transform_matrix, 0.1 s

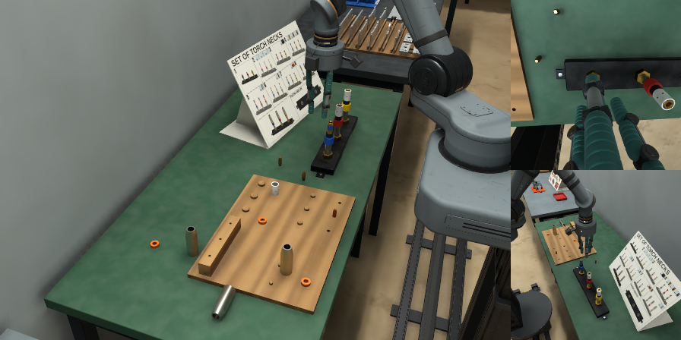R 462 -287 181, 0 0 -100, 68 -74 0, 35. Base. Camera 168 997 892, 29 -76 -58, -93 -36 0
matrix: 0.737 0.676 -0.002 0.462 0.676 -0.737 -0.003 -0.287 -0.004 0.001 -1.000 0.181; gripper: 0.035
base: 0.000 0.000 0.000

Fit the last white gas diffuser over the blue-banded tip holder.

matrix: 0.737 0.676 -0.002 0.479 0.676 -0.737 0.001 -0.230 -0.001 -0.003 -1.000 0.162
